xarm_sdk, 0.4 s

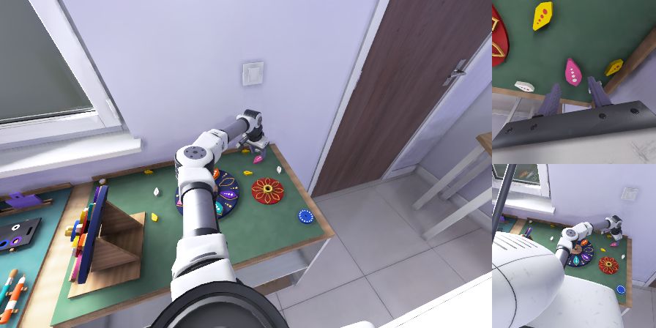R 892 -300 815, 14 -21 -97, 85 53 0, 52. Base. Camera 248 -26 1438, 67 -22 -71, -31 -95 0
arm.set_servo_cartesian([892.1, -299.5, 815.0, 179.9, 14.7, 122.2])
arm.set_gripper_position(398)
base.move(0.0, 0.0, 0.0)

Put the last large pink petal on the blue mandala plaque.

arm.set_servo_cartesian([893.3, -300.9, 808.9, 179.9, 14.8, 122.0])
base.move(0.0, -0.1, 0.0)
